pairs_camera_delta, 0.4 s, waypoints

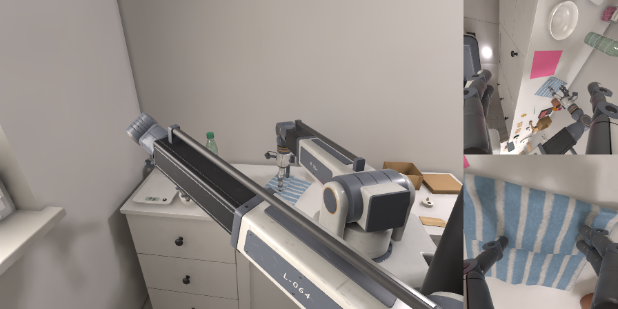R 225 119 1193, 4 90 44, 34 -43 84, 94, tips 0 -53 145, 12 58 146, -12 58 146. L -132 65 851, 33 51 79, -10 -82 57, 126, tips 0 75 145, 12 -74 147, -12 -74 147. Camera 1478, -5 -89 -46

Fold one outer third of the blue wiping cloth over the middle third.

R: position x=-2 y=+3 z=-5 rotation rx=-1.0 ry=-0.1 rz=+0.3 grip=+12 thumb thumb_x=+0 thumb_y=-8 thumb_z=+0 index index_x=+0 index_y=+6 index_z=+0 middle middle_x=+0 middle_y=+8 middle_z=+0 | L: position x=+0 y=+0 z=+0
